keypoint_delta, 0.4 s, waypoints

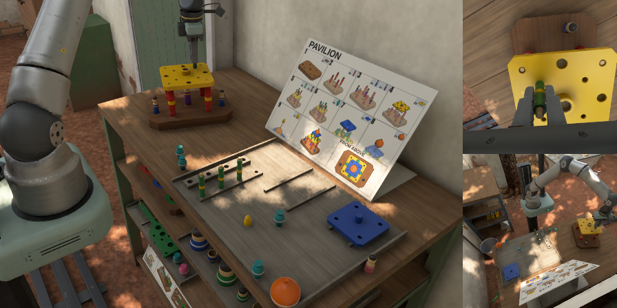R -118 494 1203, 0 100 0, 23 0 -97, 13. Base. Camera 1533, 0 59 81, 100 0 0

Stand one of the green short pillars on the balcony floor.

R499503499502499495500499504 B500500500
